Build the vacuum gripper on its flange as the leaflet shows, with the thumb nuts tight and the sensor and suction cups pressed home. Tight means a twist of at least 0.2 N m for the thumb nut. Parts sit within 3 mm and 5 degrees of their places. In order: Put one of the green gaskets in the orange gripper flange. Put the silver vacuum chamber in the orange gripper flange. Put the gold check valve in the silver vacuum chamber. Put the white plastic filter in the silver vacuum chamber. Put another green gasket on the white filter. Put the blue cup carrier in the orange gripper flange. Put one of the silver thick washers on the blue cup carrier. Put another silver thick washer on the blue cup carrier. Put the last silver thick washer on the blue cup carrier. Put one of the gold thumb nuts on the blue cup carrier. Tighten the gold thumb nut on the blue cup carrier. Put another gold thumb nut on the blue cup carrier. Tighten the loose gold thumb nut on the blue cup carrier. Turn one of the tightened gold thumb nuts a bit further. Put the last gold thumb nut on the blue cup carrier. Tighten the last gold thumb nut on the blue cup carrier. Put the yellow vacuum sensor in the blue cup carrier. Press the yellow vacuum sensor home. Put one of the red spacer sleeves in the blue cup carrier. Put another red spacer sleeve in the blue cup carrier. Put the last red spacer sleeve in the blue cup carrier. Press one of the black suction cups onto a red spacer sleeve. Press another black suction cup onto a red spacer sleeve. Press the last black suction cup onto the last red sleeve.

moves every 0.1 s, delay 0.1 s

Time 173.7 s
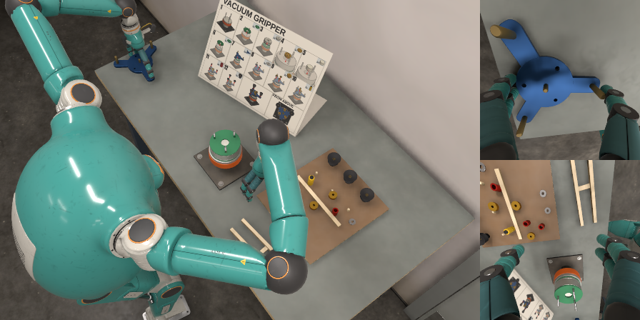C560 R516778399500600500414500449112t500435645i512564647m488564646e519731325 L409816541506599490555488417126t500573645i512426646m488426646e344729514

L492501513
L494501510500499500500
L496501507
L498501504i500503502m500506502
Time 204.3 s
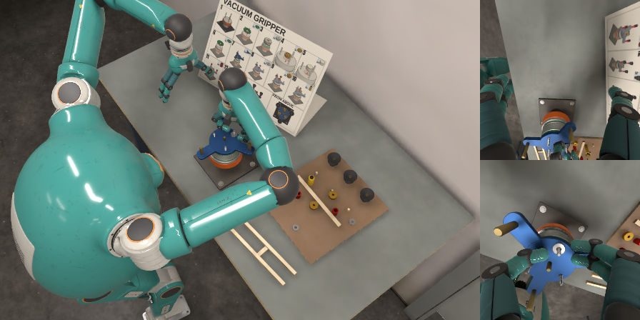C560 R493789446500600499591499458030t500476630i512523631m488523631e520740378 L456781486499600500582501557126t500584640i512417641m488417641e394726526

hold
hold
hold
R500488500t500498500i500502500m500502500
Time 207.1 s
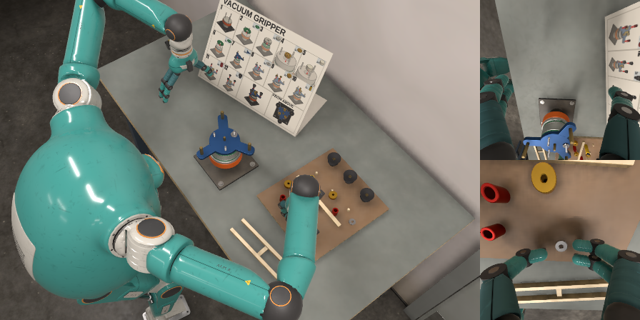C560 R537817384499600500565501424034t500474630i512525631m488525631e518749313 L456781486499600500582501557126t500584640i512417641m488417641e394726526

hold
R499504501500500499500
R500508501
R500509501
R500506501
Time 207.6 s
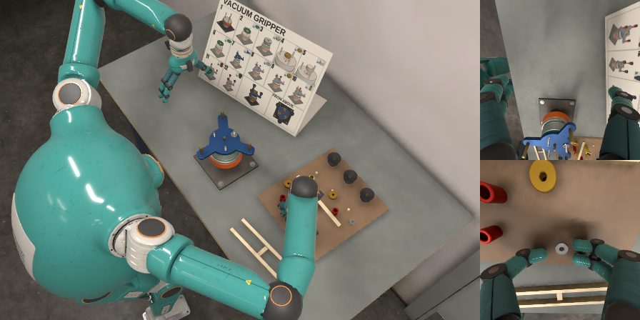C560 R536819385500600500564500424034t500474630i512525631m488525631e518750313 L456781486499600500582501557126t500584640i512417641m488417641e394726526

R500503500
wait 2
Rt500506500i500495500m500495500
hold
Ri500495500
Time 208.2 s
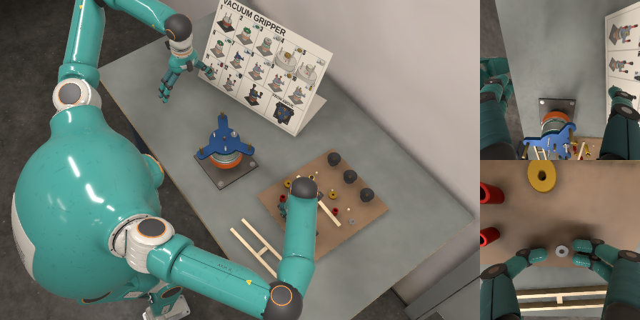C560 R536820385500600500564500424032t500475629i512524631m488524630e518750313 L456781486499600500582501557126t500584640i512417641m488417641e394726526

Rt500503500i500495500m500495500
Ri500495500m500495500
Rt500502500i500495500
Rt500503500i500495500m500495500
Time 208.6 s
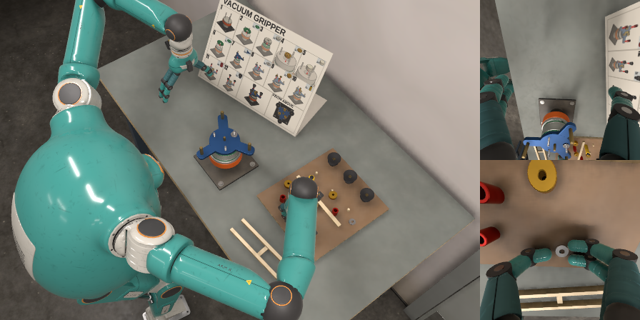C560 R536820385500600500564500424022t500480629i512519630m488519630e518750313 L456781486499600500582501557126t500584640i512417641m488417641e394726526

R500498500t500503500i500495500m500495500
R500495500t500504500i500495500m500495500
R501491500t500504500i500495500m500495500
R501490500t500504500i500495500m500495500
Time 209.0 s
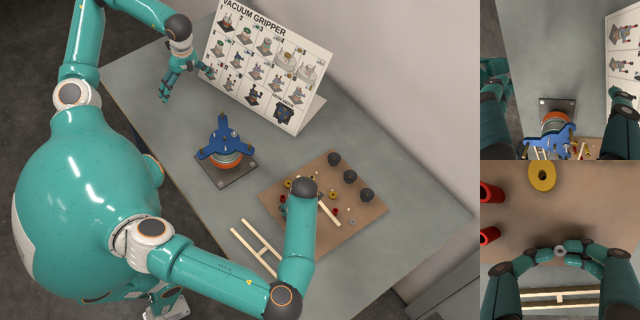C560 R536819385500600500564500424012t500483629i512512630m488512630e518750313 L456781486499600500582501557126t500584640i512417641m488417641e394726526

R501490500t500501499i500499499m500499499
R500491500t500503498i500498499m500498499
R500493500t500503498i500498499m500498499
Rt500504501i500496501m500496501
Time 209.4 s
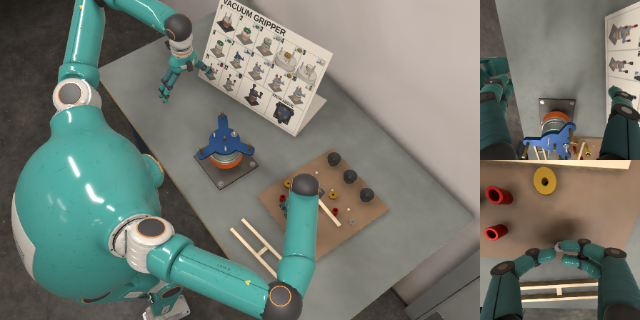C560 R537815385500600500564500424006t500486629i512509630m488509630e518749313 L456781486499600500582501557126t500584640i512417641m488417641e394726526

R500499500t500504502i500496501m500496501
Rt500504502m500496501
Rt500505500i500498500
R500501500t500492500i500511500m500511500
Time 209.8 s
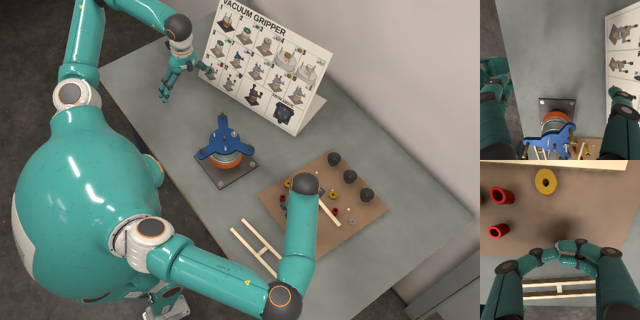C560 R537814385500600500564500424000t500490630i512506631m488506631e518748313 L456781486499600500582501557126t500584640i512417641m488417641e394726526

R501502500t500483501i500517500m500517500
R500504500i500517500m500517500
R500506499m500511500
R500508499
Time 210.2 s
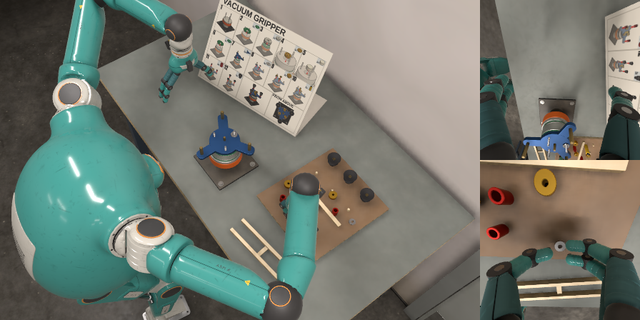C560 R537815385500600500564500424022t500479631i512518631m488518631e518749313 L456781486499600500582501557126t500584640i512417641m488417641e394726526

R500509500
R500509500t500500499e500500502
R500508500 Le500500500
R501506500
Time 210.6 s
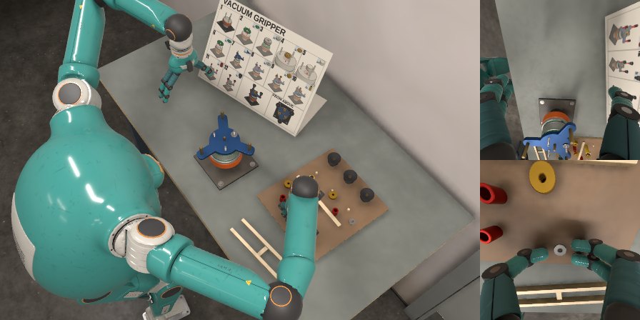C560 R537818384500600500564500424031t500475631i512523631m488523631e518750313 L456781486499600500582501557126t500584640i512417641m488417641e393726526

hold
Ri500501500
hold
hold
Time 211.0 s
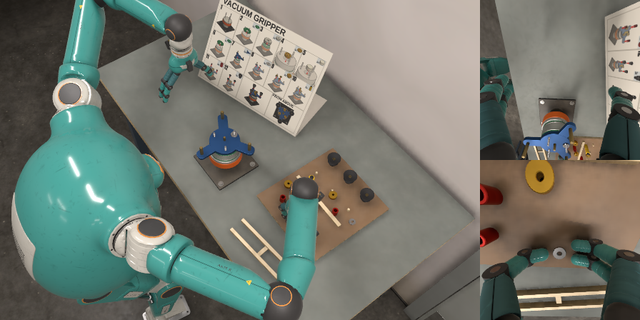C560 R537820385500600500564500424030t500476630i512523630m488523631e518750313 L456781486499600500582501557126t500584640i512417641m488417641e394726526

Rt500505500i500495500m500495500
hold
Rt500505500m500495500
Rt500503500i500495500m500495500
Rt500502500i500495500m500495500
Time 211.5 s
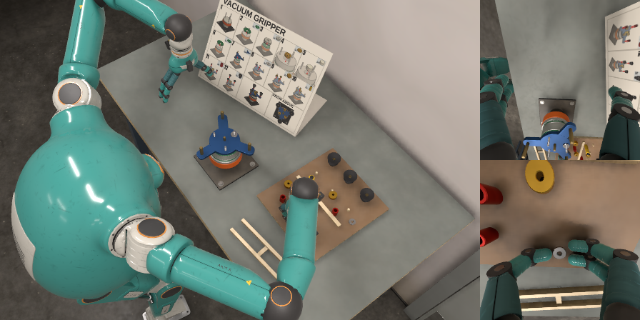C560 R537820384500600500564500424021t500480630i512519630m488518631e518750313 L456781486499600500582501557126t500584640i512417641m488417641e394726526

Rt500502500i500495500m500495500
Rt500503500i500495500m500495500
Rt500504500i500495500m500495500
Rt500499500i500495500m500499500
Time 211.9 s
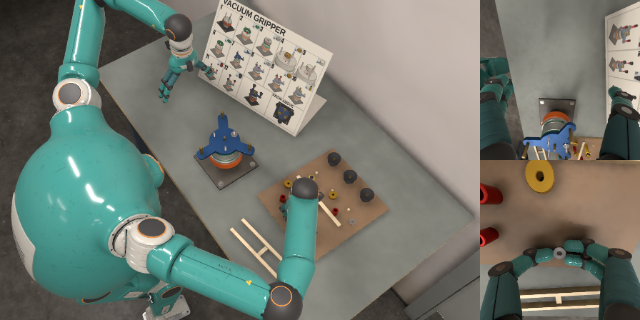C560 R537820384500600500564500424013t500483630i512513631m488513631e518750313 L456781486499600500582501557126t500584640i512417641m488417641e394726526

Ri500495500
Ri500495500m500500499
Ri500495500
Rt500502499i500500499m500499499
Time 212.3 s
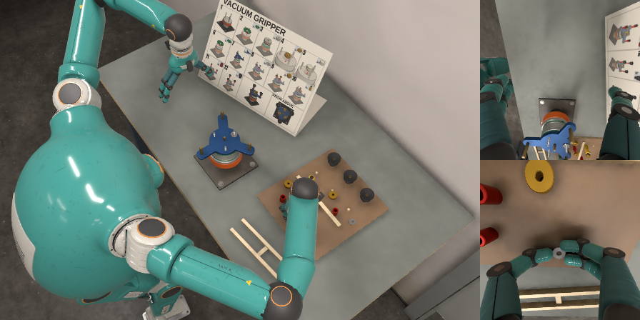C560 R537820384500600500564500424011t500482629i512507631m488513631e518750313 L456781486499600500582501557126t500584640i512417641m488417641e394726526

Rt500505499i500499499m500497499
hold
R500498500m500496499
R500495500
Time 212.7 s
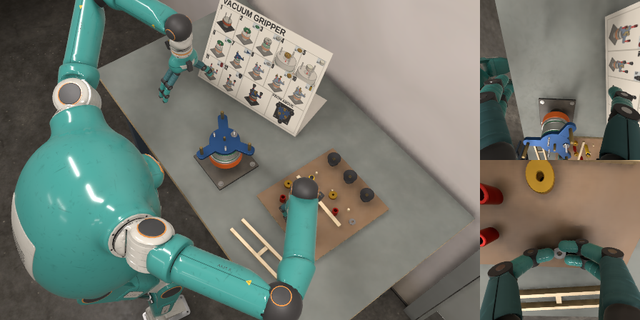C560 R537820385500600500564500424009t500483630i512506630m488514631e518750313 L456781486499600500582501557126t500584640i512417641m488417641e394726526

R500491500i500499500m500494498
R500490500
R500490500m500494497
R500491500e499493501
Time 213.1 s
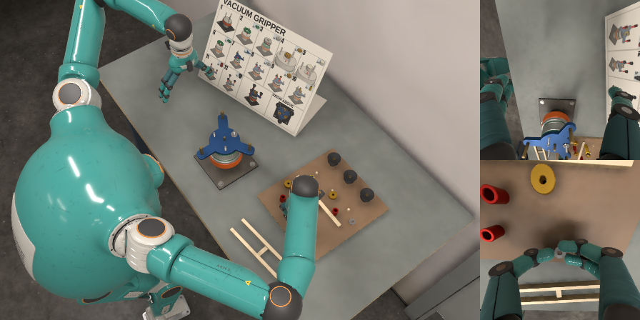C560 R537817384500600500564500424009t500484630i512506630m488514632e518749313 L456781486499600500582501557126t500584640i512417641m488417641e394726526

R500493500
hold
hold
hold
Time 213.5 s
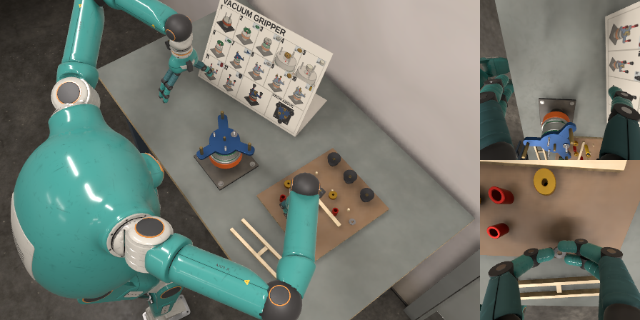C560 R537814384500600500564500424008t500484630i512505630m488513632e518747313 L456781486499600499582501557126t500584640i512417641m488417641e393725526

hold
R495492504500498500500
R490484509500495500500
R486476514500492500500
R484472516500490500500
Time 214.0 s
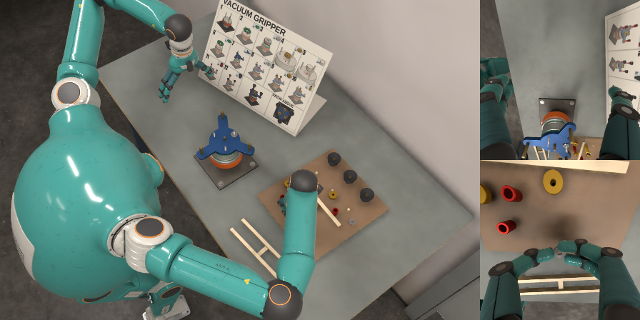C560 R535811386500600500567500426008t500484630i512505630m488513632e518746314 L456781486499600500582501557126t500584640i512417641m488417641e393725526

R482470517499490500500
R482469517499490500500
R482469518500490500500
R482470518500489501500t500502499i500501500m500495497
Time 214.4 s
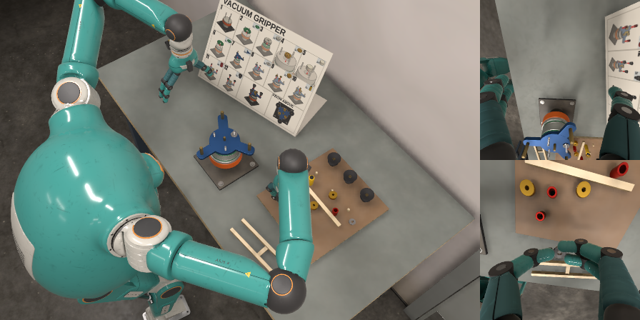C560 R527798393501600499577499436008t500484630i512505630m488513632e520743319 L456781486499600500582501557126t500584640i512417641m488417641e393725526

R481472519500489501500
R479474520500489500500e504488522
R476479522500487500500 Le500504501
R473485523500485500500e505493528
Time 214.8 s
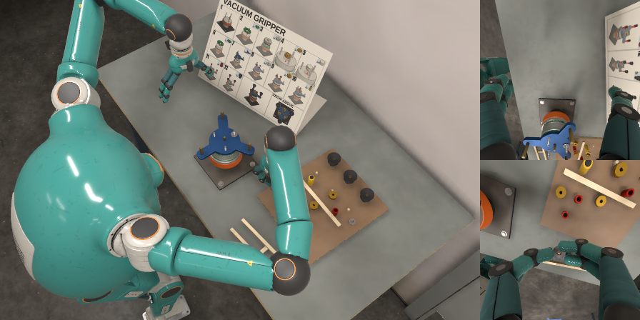C560 R519786402500600500587500450009t500483630i512506630m488513631e522739328 L456781486499600500582501557126t500584640i512417641m488417641e393725526

R472489524499484501500
R471486525500484500500
R471490525500484500500
R472490524500484500500
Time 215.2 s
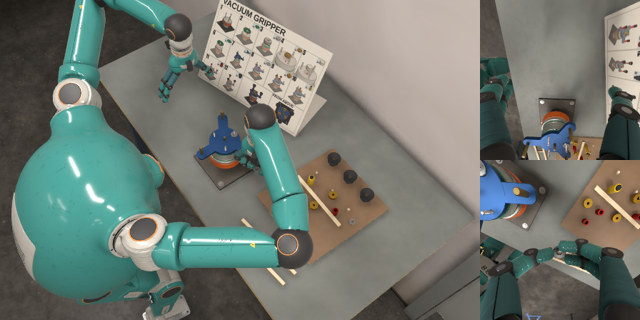C560 R509780411500600499595500469009t500483630i512506630m488513631e524736341 L456781486499600500582501557126t500584640i512417641m488417641e394726526

R475492523500484501500
R476496523501485501500
R475500526501487500500e496497532
R476505527500489500500
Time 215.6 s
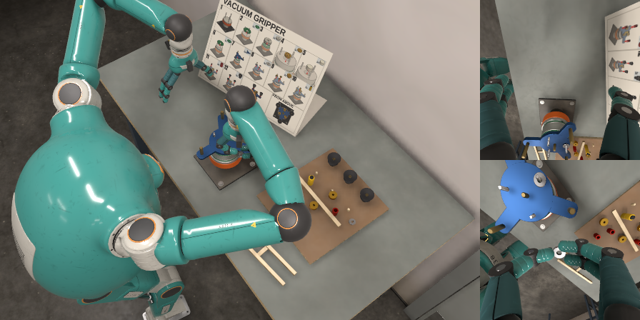C560 R496776422500600499600500495009t500483630i512506630m488513631e524735355 L456781486499600500582501557126t500584640i512417641m488417641e394726526

R480512523500492500500
R486518517500495500500
R492518509501497500500
R497515503
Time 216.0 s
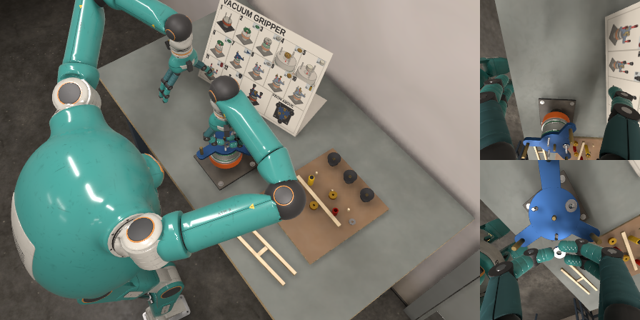C560 R487781432501600499600499507009t500483630i512506630m488513631e522736368 L456781486499600500582501557126t500584640i512417641m488417641e394726526

R500509500
R500503499
hold
R500500500
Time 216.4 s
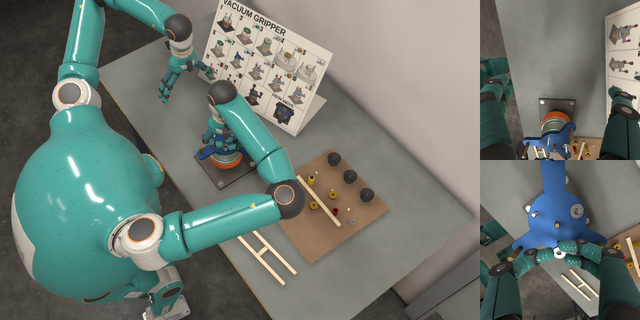C560 R487785433500600500600500509009t500483630i512506630m488513631e522739369 L456781486499600500582501557126t500584640i512417641m488417641e394726526

R500500501500500501500
R500501502500500503500
R500501503500500505500
hold
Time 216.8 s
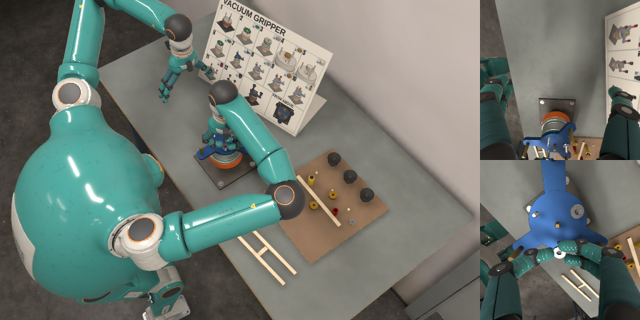C560 R487785433499600500600501508009t500483630i512506630m488513631e523739369 L456781486499600500582501557126t500584640i512417641m488417641e394726526

hold
hold
R500501500
hold
R500502500
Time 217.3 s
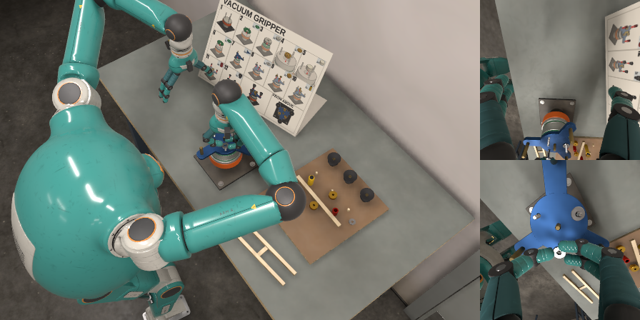C560 R487785434496600500600504508009t500483630i512506630m488513631e523740368 L456781486499600500582501557126t500584640i512417641m488417641e394726526

R500503500
R500503500
R500502500
R500503500
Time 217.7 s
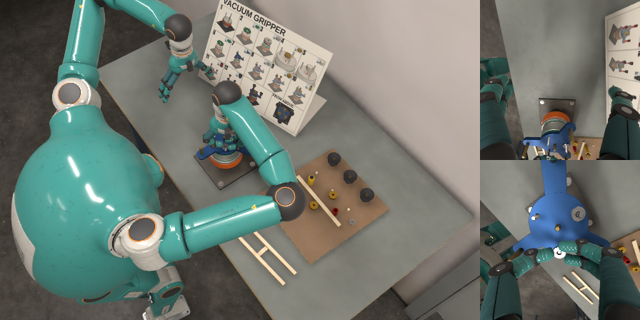C560 R487786434496600500600504508009t500483630i512506630m488513631e523741368 L456781486499600500582501557126t500584640i512417641m488417641e394726526

R500504500
R500504500
R500504500
R500504500
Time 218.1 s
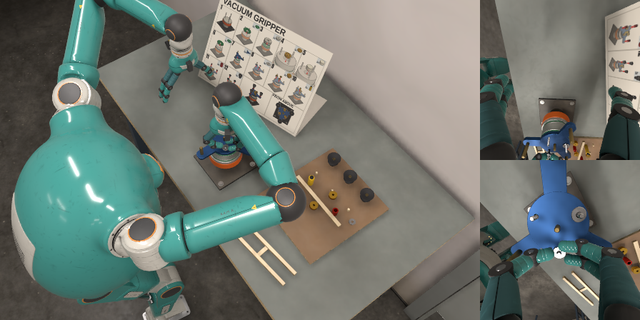C560 R487788434496600500600504508009t500483630i512506630m488513631e523742368 L456781486499600500582501557126t500584640i512417641m488417641e394726526

R500503500
hold
hold
hold
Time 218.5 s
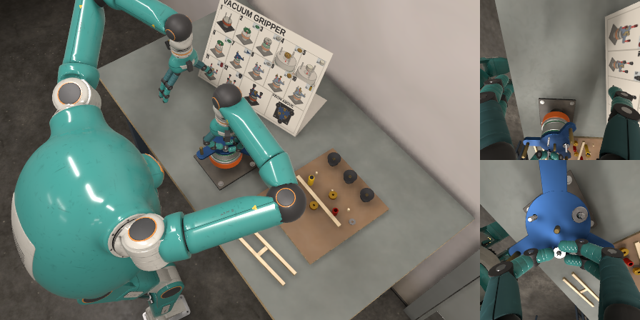C560 R487789434496600500600504508009t500483630i512506630m488513631e523742368 L456781486499600500582501557126t500584640i512417641m488417641e394726526

Rt500501499m500498499
Rt500501500m500499500
Rt500498500i500502500m500502500
Rt500497500i500503500m500503500
Rt500495500i500506500m500505500
Rt500495500i500513501m500507500
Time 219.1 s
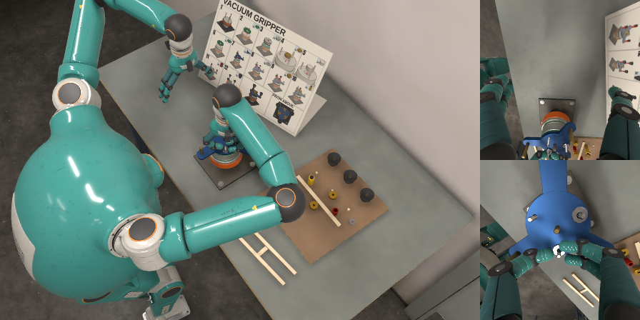C560 R487789434496600500600504508012t500482630i512507630m488514631e523742368 L456781486499600500582501557126t500584640i512417641m488417641e394726526

Rt500497500
Rt500499499m500503499
hold
hold
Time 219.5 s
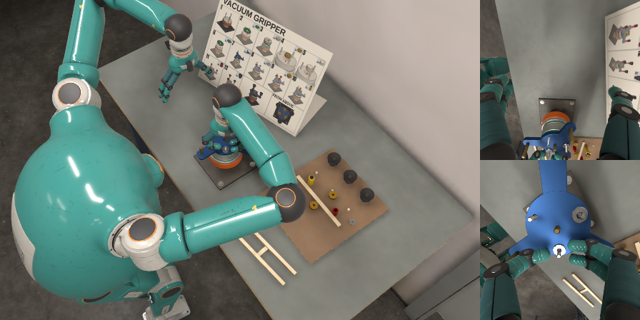C560 R487789434496600500600504508025t500478630i512519631m488520631e523742368 L456781486499600500582501557126t500584640i512417641m488417641e394726526

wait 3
R500499500
hold
R500499500
hold
hold
R500487500t500497500i500504500m500504500
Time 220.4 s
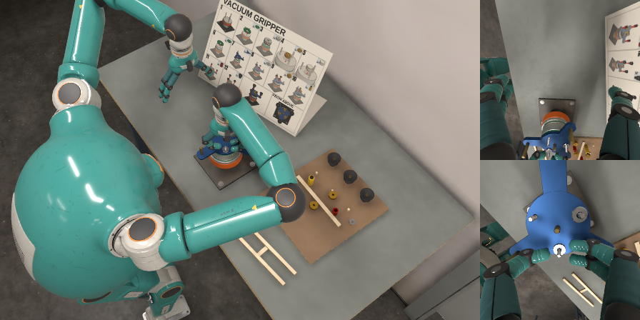C560 R487789434496600500600504508025t500478629i512520631m488520630e523742368 L456781486499600500582501557126t500584640i512417641m488417641e394726526

R501475499
R505469496500503500500m500503500
R510472492500506500500
R517482488499511500500e501487483
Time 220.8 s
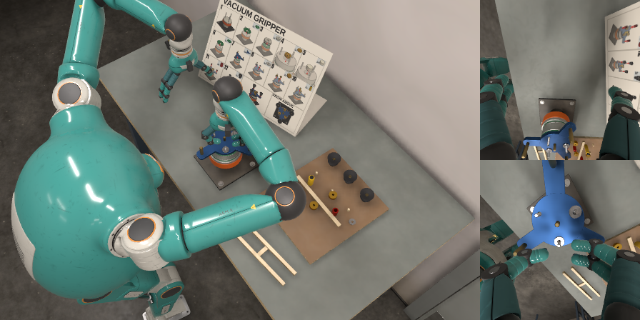C560 R487780433496600500600504507031t500475629i512524631m488524630e523738367 L456781486499600500582501557126t500584640i512417641m488417641e394726526

R521493485499515499500
R524499483499518498500
R525500482499518498500
R526502481499517499500
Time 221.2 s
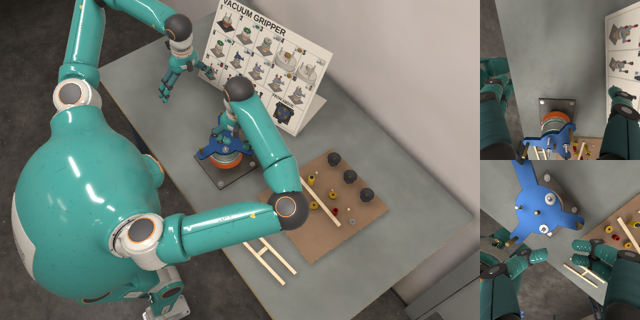C560 R496775427497600500599503486032t500475629i512524631m488524630e523734359 L456781486499600500582501557126t500584640i512417641m488417641e394727526

R527502482500517499500
R528504483500518499500
R529506484499518499500
R528507487499518499500
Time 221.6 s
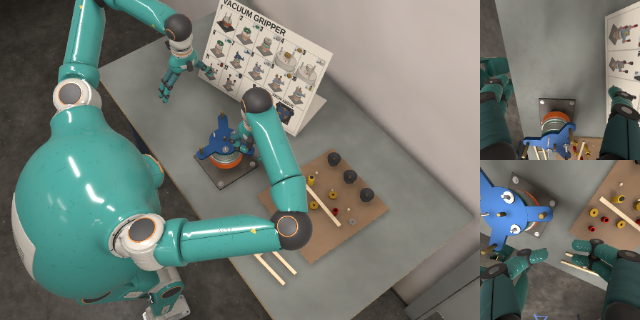C560 R507776419498600500592502461032t500475629i512524631m488524630e524735348 L456781486499600500582501557126t500584640i512417641m488417641e394726526

R527508489500518499500
R527509489500518500500
R527510489500517500500e499501486
R528510489500517500500
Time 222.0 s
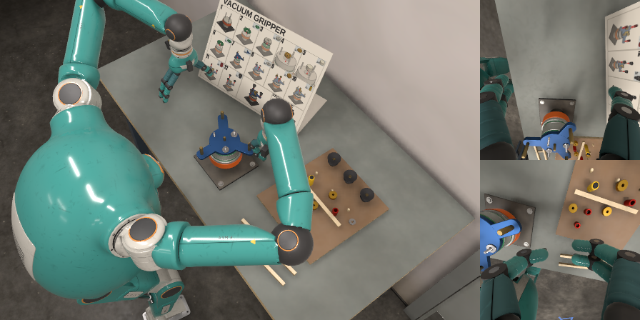C560 R519780414499600500578501438032t500475629i512524631m488524630e524737341 L456781486499600500582501557126t500584640i512417641m488417641e394727526

R528510489500517499500
R528509489500518499500
R528510489500518500500
R528510489500517500500
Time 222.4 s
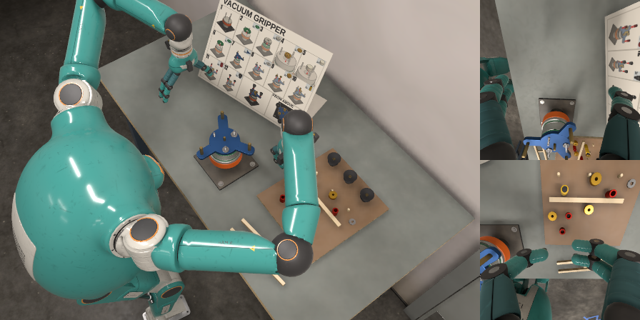C560 R531784409499600500559501419032t500475629i512524631m488524630e524738336 L456781486499600500582501557126t500584640i512417641m488417641e394727526

R528509488499517500500
R528510488499518500500
R528510489500518499500
R529510489500518499500
